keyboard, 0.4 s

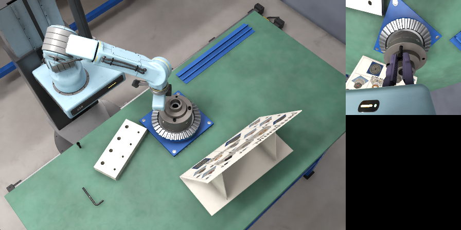R -94 1290 793, 0 100 0, 6 0 100, 12. Base. Camera 1453, -3 87 49, 100 4 0

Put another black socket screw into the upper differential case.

> f3 x5
